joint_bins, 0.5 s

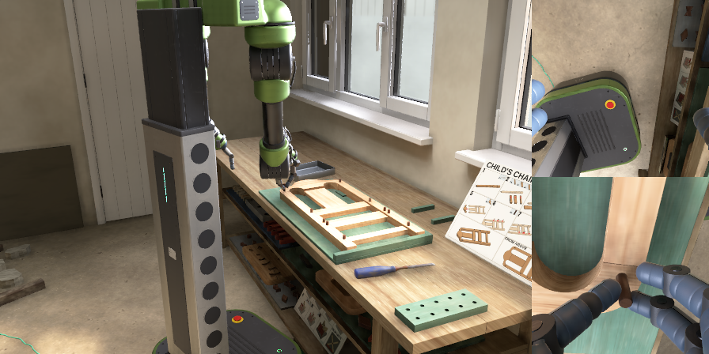R joints -50 15 84 -27 -76 -125, 442 148 62, -8 4 -100, -99 6 8, 6, tips 0 -8 145, 12 20 147, -12 11 146. L joints 57 -20 129 39 -97 111, 276 401 114, -1 0 -100, 94 -35 -1, 111, tips 0 65 146, 12 -63 147, -12 -63 147. Torso joints 601. Base. Camera -853 -1361 774, 59 74 -32, 78 -63 -3

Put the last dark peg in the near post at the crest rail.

128 128 125 128 131 130 0 128 128 128 128 128 128 128 128 128 128 128 128 128 128 128 224 128 128 128 128 128 128 128 128 128 128 128 128 128
